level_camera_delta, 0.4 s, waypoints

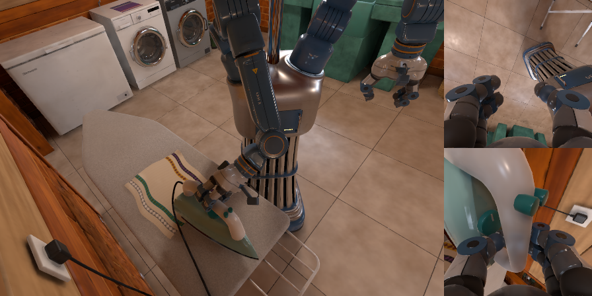R -85 538 319, -75 55 -37, -40 -82 -41, 20, tips 0 -23 116, 16 17 117, -15 22 117. L 398 407 534, 0 100 0, -94 0 33, 46, tips 0 35 116, 15 -33 117, -15 -33 117. Camera 1586, -7 73 68, 100 10 0

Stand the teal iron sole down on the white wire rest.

R500494500500500500485t500520488i499487493m500484492 L500500501500500500501t500500500i500500501m500500501
